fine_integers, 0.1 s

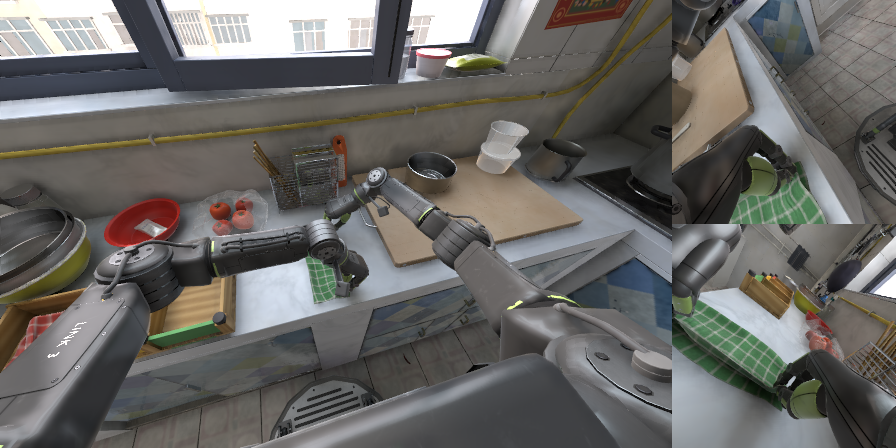R 569 -135 29, 0 24 -97, 4 97 24, 0, tips 18 52 120, 24 59 126, 5 40 118, -10 43 56, -22 42 51. L 365 -121 27, 0 24 -97, -3 97 24, 0, tips 12 -43 124, 23 -47 124, 6 -52 126, -10 -43 56, -22 -42 51. Base. Head -15 48. Camera 100 -22 599, 64 -17 -74, -26 -97 0
56899,-13485,2852,-579,-31163,-3839,0,1788,5234,11991,2429,5870,12641,497,3973,11778,-1006,4326,5581,-2196,4199,5082,36486,-12150,2675,-546,31145,3802,0,1233,-4257,12427,2348,-4697,12446,593,-5150,12621,-1044,-4283,5581,-2198,-4172,5060,0,0,0,-2621,8373

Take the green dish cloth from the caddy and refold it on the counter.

56923,-13748,2758,-583,-31165,-3853,0,2009,7223,10745,1995,3696,11698,497,3889,11704,-1022,4352,5566,-2161,4198,5078,36482,-12413,2615,-549,31147,3808,0,2005,-7765,10517,1859,-3244,11759,448,-3328,11515,-1067,-4311,5571,-2155,-4172,5049,-14,19,2,-2642,8367
